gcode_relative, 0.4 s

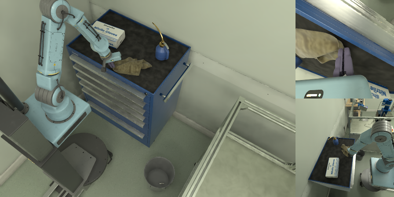R 450 -69 980, 18 -19 -97, -59 76 -26, 2. Base. Camera -229 -741 2095, 46 27 -85, 55 -84 2

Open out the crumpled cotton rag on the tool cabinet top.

G91 G1 X0.0 Y0.3 Z-0.2 A0.0 B0.0 C0.0 S23.8
